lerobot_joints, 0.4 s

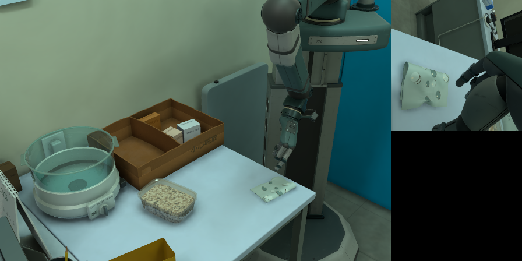R joints 32 84 136 -84 -35, 292 -153 803, -1 -40 -92, 100 -8 2, 47, tips 15 4 124, 15 89 125, 6 44 74. Torso joints 812. Camera 1446 -367 1600, -86 -3 -51, -2 100 -3
{"j1.pos": 32.0, "j2.pos": 84.1, "j3.pos": 136.0, "j4.pos": -84.0, "j5.pos": -35.1, "grip.pos": 49, "thumb_x.pos": 15.0, "thumb_y.pos": 4.3, "thumb_z.pos": 124.0, "index_x.pos": 15.1, "index_y.pos": 89.4, "index_z.pos": 125.3, "middle_x.pos": 6.4, "middle_y.pos": 43.9, "middle_z.pos": 74.0, "t1.pos": 812.4}

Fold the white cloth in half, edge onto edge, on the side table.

{"j1.pos": 34.2, "j2.pos": 70.8, "j3.pos": 141.9, "j4.pos": -65.4, "j5.pos": -23.9, "grip.pos": 49, "thumb_x.pos": 15.0, "thumb_y.pos": 4.8, "thumb_z.pos": 123.9, "index_x.pos": 15.4, "index_y.pos": 89.0, "index_z.pos": 125.0, "middle_x.pos": 6.3, "middle_y.pos": 43.2, "middle_z.pos": 73.8, "t1.pos": 812.4}
